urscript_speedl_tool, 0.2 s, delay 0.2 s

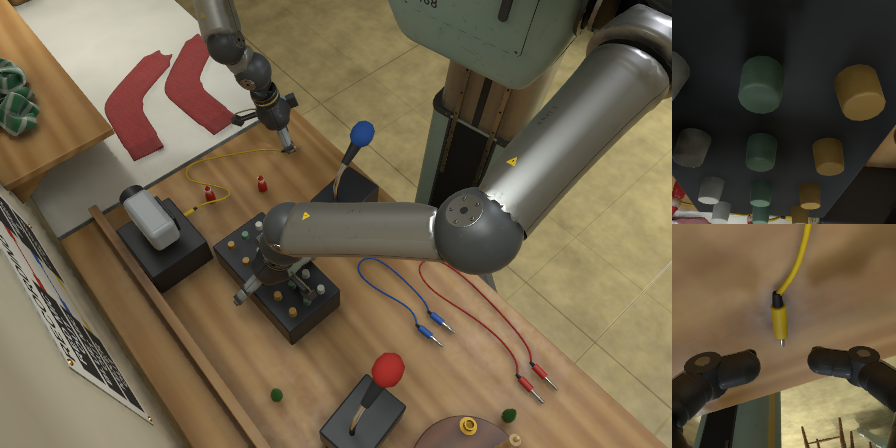R -123 963 852, 23 97 7, -28 -1 96, 27, tips 0 -23 129, 23 102 129, 0 21 131, -23 102 130. L -137 940 474, -21 95 23, -74 0 -68, 126, tips 0 81 141, 23 -90 135, 0 -88 138, -23 -87 138. Base. Camera 1004, -1 85 53, 100 1 0

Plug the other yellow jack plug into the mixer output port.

speedl(in_tool([0.019, -0.004, 0.059, 0.00, 0.00, 0.00]), a=5) # right
rq_move(214) # right
set_thumb([0.000, 0.018, -0.010]) # right
set_index([0.000, -0.010, 0.007]) # right
set_middle([0.000, -0.030, -0.015]) # right
set_ring([0.000, -0.005, 0.005]) # right
speedl(in_tool([-0.001, 0.021, 0.000, 0.00, 0.00, 0.00]), a=5) # left
rq_move(0) # left
set_thumb([0.000, 0.005, -0.001]) # left
set_index([0.000, -0.005, -0.002]) # left
set_middle([0.000, 0.001, 0.007]) # left
set_ring([0.000, 0.006, 0.006]) # left
set_base([0.000, 0.000, 0.00])
